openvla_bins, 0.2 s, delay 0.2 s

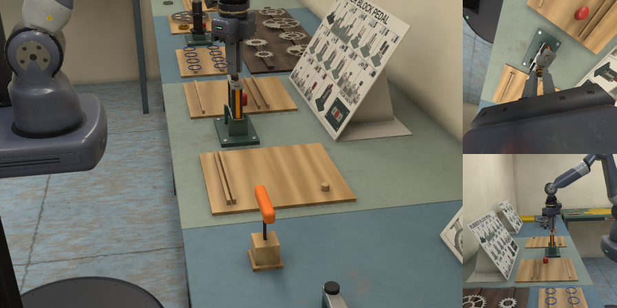R 8 -196 1298, 2 88 47, 57 -39 72, 13. Base. Camera 1456, -2 -88 -47

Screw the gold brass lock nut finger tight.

128 128 128 128 139 134 23 128 128 128
